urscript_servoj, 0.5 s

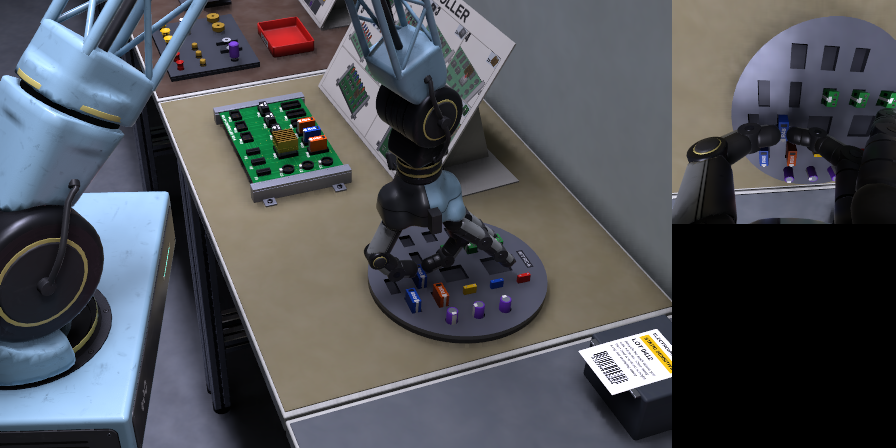R joints -41 38 -4 123 4 16 19, 497 329 33, 6 2 -100, 96 26 6, 6, tips 0 -16 157, 30 120 162, 0 13 159, -30 121 160. Torso joints 580. Camera 346 -684 919, 2 79 -62, 100 -3 0
servoj([-0.7153, 0.6558, -0.0696, 2.1514, 0.0774, 0.2779, 0.3290])
rq_move(245)
set_thumb([0.000, -0.016, 0.157])
set_index([0.030, 0.120, 0.162])
set_middle([0.000, 0.013, 0.159])
set_ring([-0.030, 0.121, 0.160])
set_torso([0.580])

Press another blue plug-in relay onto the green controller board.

servoj([-0.7226, 0.6067, -0.0778, 2.1550, 0.0730, 0.3238, 0.3327])
rq_move(255)
set_thumb([0.000, -0.012, 0.156])
set_index([0.030, 0.108, 0.169])
set_middle([0.000, 0.005, 0.156])
set_ring([-0.030, 0.107, 0.170])
